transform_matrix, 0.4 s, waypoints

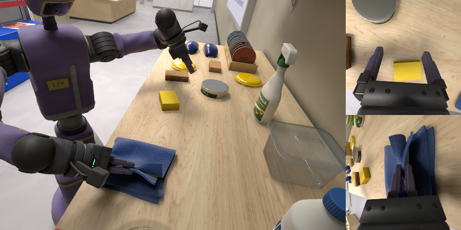R 534 20 60, 24 83 -51, 50 -55 -67, 5. L 303 385 151, 32 47 -82, 82 -57 0, 68. Camera 808 -100 423, -62 53 -58, 59 80 10
right matrix: 0.835 0.496 0.239 0.534 0.092 -0.553 0.828 0.020 0.543 -0.669 -0.507 0.060; gripper: 0.005
left matrix: 0.465 0.824 0.325 0.303 0.678 -0.567 0.468 0.385 0.569 0.003 -0.822 0.151; gripper: 0.068

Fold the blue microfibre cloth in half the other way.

right matrix: 0.823 0.494 0.281 0.554 0.049 -0.554 0.831 -0.001 0.566 -0.670 -0.480 0.034; gripper: 0.000
left matrix: 0.235 0.961 0.146 0.301 0.821 -0.277 0.500 0.371 0.521 0.003 -0.854 0.153
